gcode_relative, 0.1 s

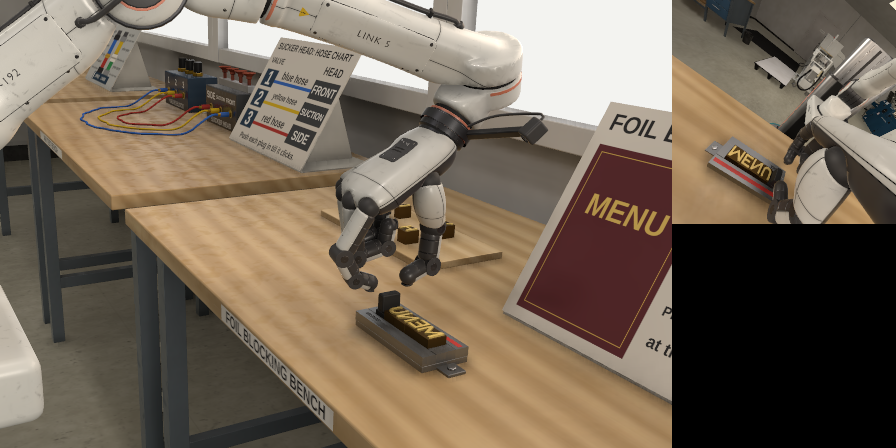R 562 -228 50, -3 0 -100, -100 5 3, 18, tips 24 39 155, 24 93 156, 9 62 95, -14 58 84, -31 57 75. Camera 52 -937 393, 50 81 -29, 86 -52 3

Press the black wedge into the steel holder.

G91 G1 X-0.4 Y-0.3 Z15.4 A-0.3 B-0.4 C0.0 S26.7
M100 (thumb) 0.0 1.6 0.0
M100 (middle) 0.0 -0.7 2.2
M100 (little) 0.2 0.1 -1.1
